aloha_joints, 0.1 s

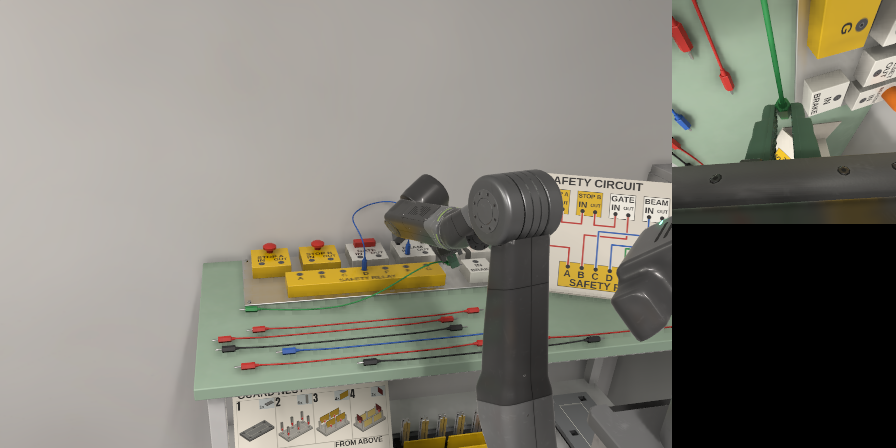R joints -10 23 84 -34 64 -65, 589 -79 963, 29 -46 -84, 95 4 30, 13. Torso joints 275. Base. Camera -498 411 1575, 89 -17 -41, -18 -98 2
[-0.168, 0.402, 1.470, -0.598, 1.110, -1.134, 0.11, 0.275, 0.000, 0.000, 0.000]

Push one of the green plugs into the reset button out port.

[-0.095, 0.383, 1.416, -0.503, 1.115, -1.120, 0.00, 0.275, 0.000, 0.000, 0.001]
